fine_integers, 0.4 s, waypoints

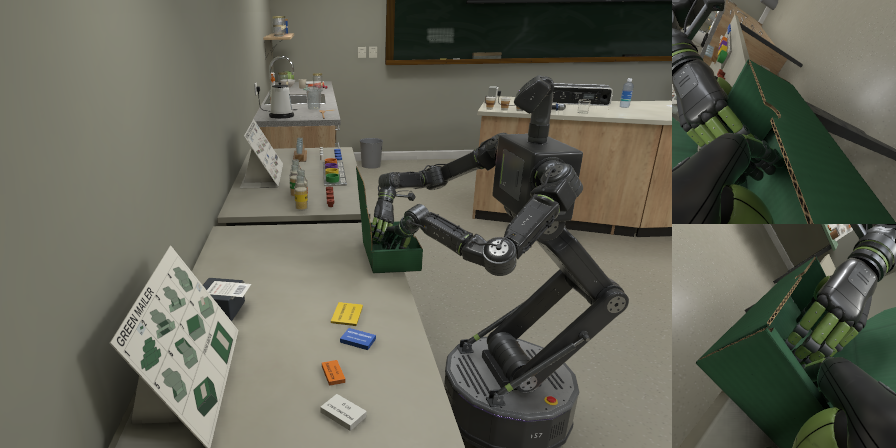R 525 -128 820, 34 4 -94, 2 100 5, 51, tips 15 21 124, 21 88 125, 4 86 125, -12 82 122, -28 73 109. L 504 18 816, 32 -4 -95, 5 100 -3, 90, tips 12 7 124, 20 -98 125, 4 -98 125, -13 -99 122, -27 -97 106. Base. Camera 895 1636 1610, -11 -92 -38, -99 12 -1
52492,-12813,82016,367,27899,644,5128,1541,2109,12438,2053,8850,12525,443,8625,12486,-1240,8155,12178,-2789,7252,10921,50356,1817,81595,585,28114,-540,8976,1232,664,12386,1959,-9833,12547,415,-9792,12490,-1265,-9878,12160,-2720,-9724,10598,0,0,0

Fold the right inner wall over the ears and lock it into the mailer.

52543,-12986,81984,309,27918,894,1920,1742,4815,11625,2051,7185,12474,443,7766,12437,-1242,7782,12132,-2787,8402,10919,50337,2061,80281,640,28237,-510,7480,1534,283,12485,2129,-9699,12590,417,-9813,12490,-1261,-9896,12157,-2754,-9855,10517,3,-3,-2
